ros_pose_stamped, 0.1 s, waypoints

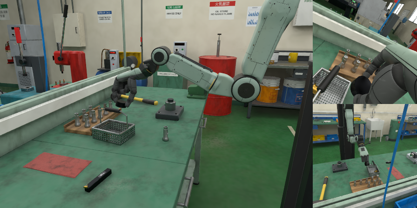R 664 42 957, 21 13 -97, 96 -21 18, 26, tips 20 26 149, 20 86 150, 8 54 76, -13 52 68. Camera 256 888 1235, 27 -91 -30, -96 -28 0
pose: {position: {x: 0.6642, y: 0.0422, z: 0.9570}, orientation: {x: 0.767, y: 0.629, z: 0.127, w: 0.016}}
gripper: {position: 0.0255}
thumb: {thumb_x: 0.0198, thumb_y: 0.0255, thumb_z: 0.1485}
index: {index_x: 0.0203, index_y: 0.0862, index_z: 0.1500}
middle: {middle_x: 0.0084, middle_y: 0.0541, middle_z: 0.0755}
ring: {ring_x: -0.0133, ring_y: 0.0519, ring_z: 0.0675}

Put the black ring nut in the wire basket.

pose: {position: {x: 0.6691, y: 0.0680, z: 0.9321}, orientation: {x: 0.763, y: 0.633, z: 0.127, w: 0.017}}
gripper: {position: 0.0104}
thumb: {thumb_x: 0.0218, thumb_y: 0.0395, thumb_z: 0.1455}
index: {index_x: 0.0213, index_y: 0.0723, index_z: 0.1470}
middle: {middle_x: 0.0084, middle_y: 0.0537, middle_z: 0.0758}
ring: {ring_x: -0.0133, ring_y: 0.0520, ring_z: 0.0675}
